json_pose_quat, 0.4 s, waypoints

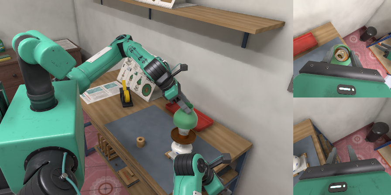R 598 -222 168, 70 4 -71, 5 -100 0, 37. L 573 75 309, 63 -22 -75, -33 -94 0, 54. Camera 220 -636 821, 21 83 -52, 97 -24 1
{"right": {"position": [0.598, -0.222, 0.168], "rotation": [0.012, -0.925, -0.024, -0.380], "gripper": 0.037}, "left": {"position": [0.573, 0.075, 0.309], "rotation": [0.059, 0.922, -0.156, 0.349], "gripper": 0.054}}

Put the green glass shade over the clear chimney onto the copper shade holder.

{"left": {"position": [0.573, 0.075, 0.257], "rotation": [0.060, 0.922, -0.156, 0.349], "gripper": 0.048}}
